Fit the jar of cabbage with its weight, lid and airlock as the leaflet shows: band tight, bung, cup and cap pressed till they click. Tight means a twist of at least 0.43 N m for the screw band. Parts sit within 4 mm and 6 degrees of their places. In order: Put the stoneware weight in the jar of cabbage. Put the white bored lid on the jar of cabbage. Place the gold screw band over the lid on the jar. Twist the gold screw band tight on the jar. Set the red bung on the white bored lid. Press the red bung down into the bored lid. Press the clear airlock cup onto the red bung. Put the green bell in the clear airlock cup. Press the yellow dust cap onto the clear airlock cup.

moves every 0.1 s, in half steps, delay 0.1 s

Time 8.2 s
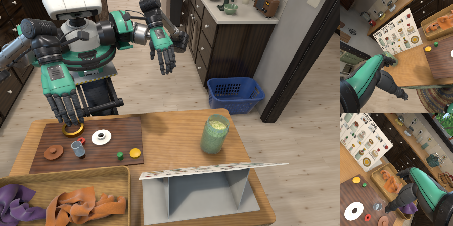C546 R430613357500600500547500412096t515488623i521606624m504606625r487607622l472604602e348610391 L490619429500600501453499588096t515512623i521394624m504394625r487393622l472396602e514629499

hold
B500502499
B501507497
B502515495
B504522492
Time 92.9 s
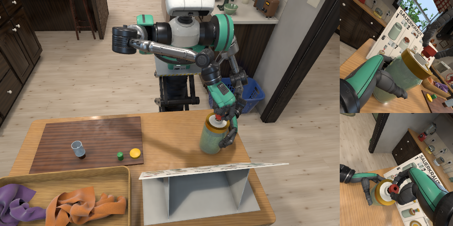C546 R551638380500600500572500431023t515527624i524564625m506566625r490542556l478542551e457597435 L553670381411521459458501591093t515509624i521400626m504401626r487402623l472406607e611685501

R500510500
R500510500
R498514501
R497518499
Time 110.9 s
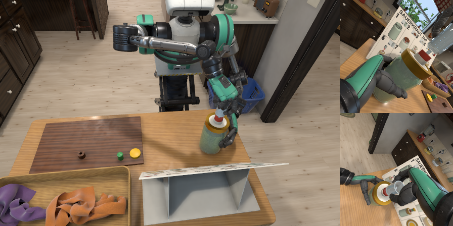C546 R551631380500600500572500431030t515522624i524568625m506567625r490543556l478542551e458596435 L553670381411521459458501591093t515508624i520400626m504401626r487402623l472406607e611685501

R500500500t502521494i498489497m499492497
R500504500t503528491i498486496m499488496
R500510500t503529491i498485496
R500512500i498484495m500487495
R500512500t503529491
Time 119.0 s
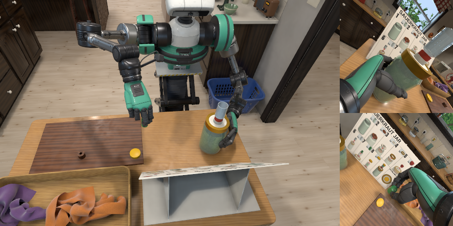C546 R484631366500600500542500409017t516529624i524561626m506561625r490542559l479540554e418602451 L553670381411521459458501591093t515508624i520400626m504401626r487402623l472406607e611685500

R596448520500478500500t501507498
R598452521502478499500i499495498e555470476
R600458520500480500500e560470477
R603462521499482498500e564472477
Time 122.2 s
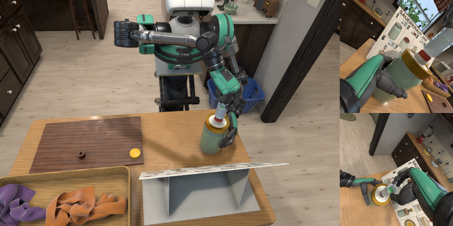C546 R551623380502600501572499431027t515525624i524567626m506567625r490542558l478541553e460592437 L553670381411521459458501591093t515508624i520400626m504401626r487402623l472406607e611685500

R490484498t500494500i499507500m500507500r500499503l501499505
R476470495500502500500t500488500i499512500m500512500l501499503
R443472489500508500500i500512500m500511500r500500502l501499503
R413482485500512500500m500507500r500500502
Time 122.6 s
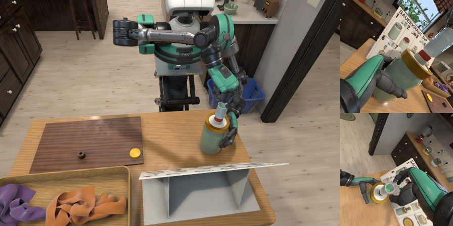C546 R547619379502600501572499430044t515518624i523576626m506576625r490541562l479539558e459592437 L553670381411521459458501591093t515508624i520400626m504401626r487402623l472406607e611685500

R394498480500514500500t500497500r500500502
R389508480500514500500r500500502
R392520481501516502500r500500502e423508524
R394528480501520502500
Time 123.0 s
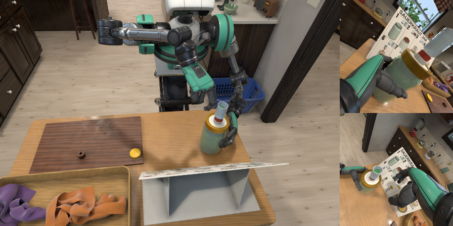C546 R525619375503600501564499423053t515513624i524581626m506581625r490541565l479539560e443593440 L553670381411521459458501591093t515508624i520400626m504401626r487402623l472406607e611685501

R396534481501520502500r500499501
R396542481501520502500
R401550481501522502500
R403554483501522502500
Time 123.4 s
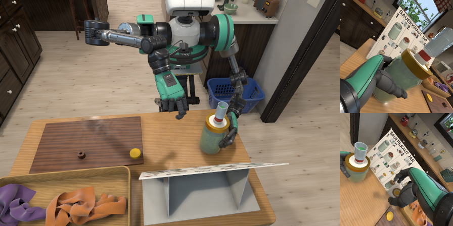C546 R504627372502600500552499415053t515513624i524581626m506581625r490540566l479539560e429597446 L553670381411521459458501591093t515508624i520400626m504401626r487402623l472406607e611685500

R408558483501520502500
R410566484501520502500
R418574485501520502500e458528529
R424580485501520502500e463528526
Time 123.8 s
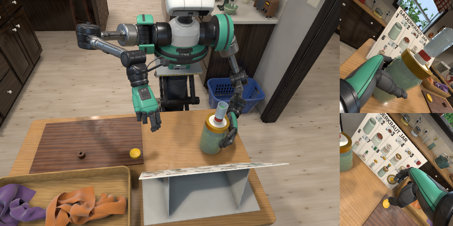C546 R484641368501600500538500408053t515513624i524581626m506581625r490540566l479539560e418604451 L553670381411521459458501591093t515508624i520400626m504401626r487402623l472406607e611685500

R434588487501518502500e470530521
R446596490500516500500e478532514
R462600492498514501500e484530509
R473598494498512501500
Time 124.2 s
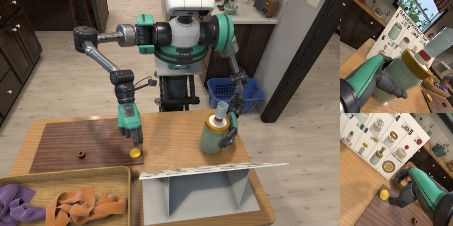C546 R471660366501600501526500404053t515513624i524581626m506581625r490540566l479539560e411610455 L553670381411521459458501591093t515508624i520400626m504401626r487402623l472406607e611685501

R486582497
R496560500
R500530500500502500500
R501510502
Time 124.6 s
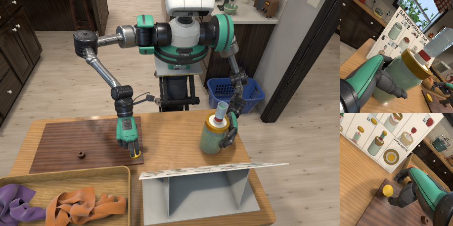C546 R469675366501600500522500403053t515513624i524581626m506581625r490540566l479539560e410615456 L553670381411521459458501591093t515508624i520400626m504401626r487402623l472406607e611685500

R500500500
hold
R500502500
R499512498
R501524497
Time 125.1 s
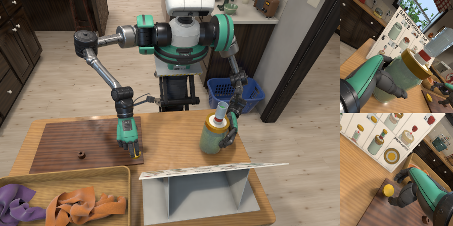C546 R469676366501600500522500402053t515513624i524581626m506581625r490540566l479539560e410615455 L553670381411521459458501591093t515508624i520400626m504401626r487402623l472406607e611685500

R501536497499500503500
R501540497
R500536500
R500524500t500503500i500497500m500497500
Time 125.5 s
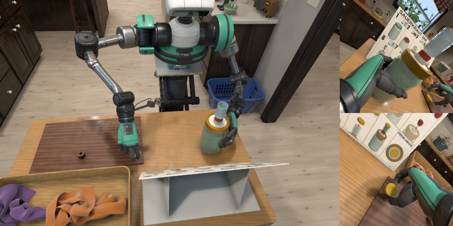C546 R469682365499600500522500402053t515513624i524581626m506581625r490540566l479539560e411617454 L553670381411521459458501591093t515508624i520400626m504401626r487402623l472406607e611685500

R500514500t500505500i500495500m500495500
Rm500495500 Lt498473503i501510502
Rt500505500i500494500m500495500
Rt500504500i500494500m500495500
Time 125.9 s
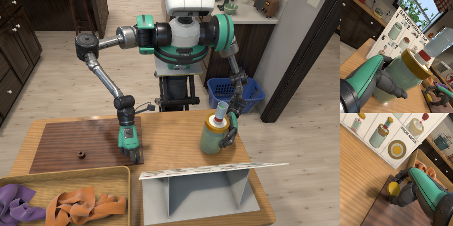C546 R469686365499600500522500402046t515516625i524577626m506576625r490540566l479539560e412618454 L553670381411521459458501591093t515508624i520400626m504401626r487402623l472406607e611685500

Rt500504500i500494500m500495500
Rt500501500i499498500m500499500
Rt501508499i499496499m500498499r500500499l500500499
Rt501515497i499494498m500495498r500500497l500500497
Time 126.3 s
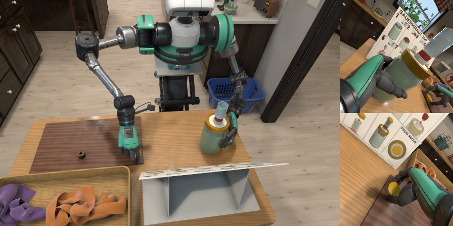C546 R469686365500600500522500402041t515517625i524573626m506573626r490540566l479539560e411618454 L553670381411521459458501591093t514508624i521400626m504401626r487402623l472406607e611685500

Rt501519496i499492498m500492498l501500497
Ri499492498r500500497
R500498500t501518496i499490498m499491497r500500497l501501497
R500482500500498500500
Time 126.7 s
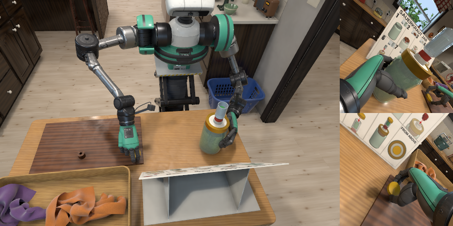C546 R469686365500600500522500402038t515520624i524573625m507573625r490540563l479539557e411618454 L553670381411521459458500591093t514508624i521400626m504401626r487402623l472406607e611685500

R501462502r500500497
R505434502500494500500t502518496r500501497l500500498e498478505
R510414502500492500500e499468507
R519400503500488500500m500492498r500501498l500500498e502472504
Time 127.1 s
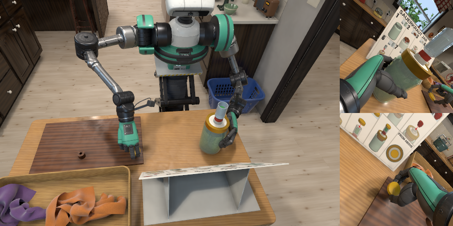C546 R469679365500600500524500403038t515520624i524572625m506572625r490540560l479540554e411616455 L553670381411521459458500591093t514509624i521400626m504402626r487402623l472406607e611686500

R528396505502486499500e508472499
R538400508503484501500r499501498l500501498e513470495
R550402509501484502500
R561410511501482502500
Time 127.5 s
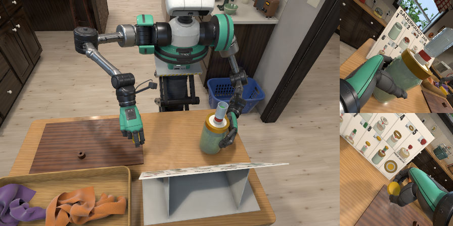C546 R475658366500600500533500406038t515520624i524572625m506572625r490541557l479540552e412609455 L553670381411521459458500591093t514509624i521400626m504401626r487402623l472406607e611685500

R571414513500482500500r500502499l500501499
R578422515502480499500
R581430516502480499500
R585434516500480500500e549462477
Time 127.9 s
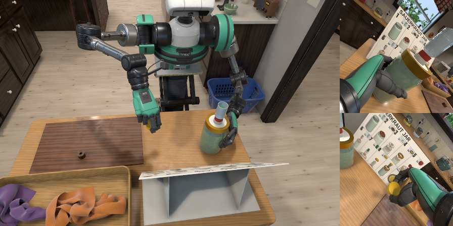C546 R489640369499600500545500411038t515520624i524572625m506572625r490543556l478542551e419603450 L553670381411521459458500591093t514508624i521400626m504401626r487402623l472406607e611685500

R590438518499480498500
R595444518499482498500
R597452517500482500500 Lt499473503i500509502
R599458519500482500500
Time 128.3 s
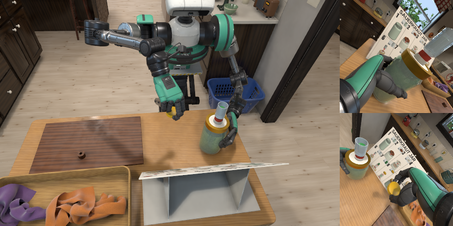C546 R507627372500600500557500418038t515520624i524572625m506572625r490543556l478542551e430596445 L553670381411521459458500591093t514508624i521400626m504401626r487402623l472406607e611685500

R602464520500482500500
R604474519499484498500
R606482518499486498500e576482485
R604490519500488500500
